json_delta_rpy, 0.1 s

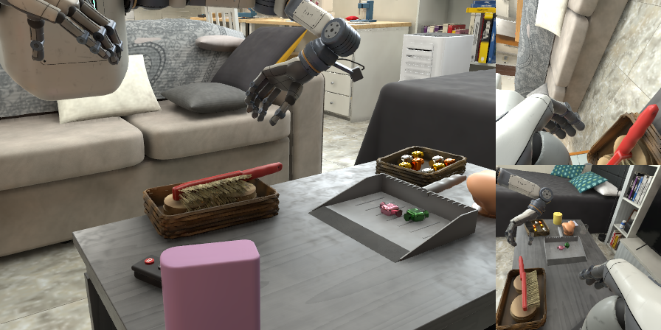R 370 -53 362, -36 31 -88, 56 83 6, 96, tips 15 -12 123, 21 106 124, 4 106 125, -13 107 122, -28 104 102. L 271 344 192, -1 -58 -82, 100 1 -2, 43, tips 12 -17 124, 22 -75 125, 4 -75 125, -12 -79 122, -28 -81 109. Camera 1114 -206 427, -81 48 -32, 51 86 -1

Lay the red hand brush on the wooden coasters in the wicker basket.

{}
